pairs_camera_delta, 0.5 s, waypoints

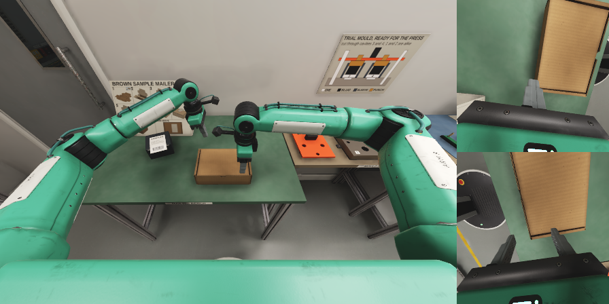R 53 38 590, 1 65 76, 1 -76 65, 70. L -106 -82 692, 21 67 71, -3 74 -68, 0. Base. Head 0 48. Camera 616, 0 -67 -75

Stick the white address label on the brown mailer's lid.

R: position x=+0 y=+0 z=+0 | L: position x=-32 y=+13 z=-4 rotation rx=+12.3 ry=-5.9 rz=-0.5 grip=+12 | base forward=+0 left=+0 turn_left=+0.0
